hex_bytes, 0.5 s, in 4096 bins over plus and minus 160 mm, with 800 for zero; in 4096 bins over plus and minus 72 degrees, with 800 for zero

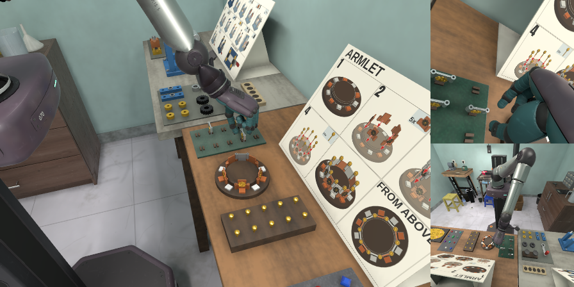R 42 468 609, -2 100 -2, 99 2 -10, 10, tips 15 29 125, 15 65 125, 7 43 74, -10 40 66, -21 39 60. Base. Camera 525, -4 64 77, 100 7 0

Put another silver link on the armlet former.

87C8158557F88026DFE44800800800800800800800800800800800800800800800800800800
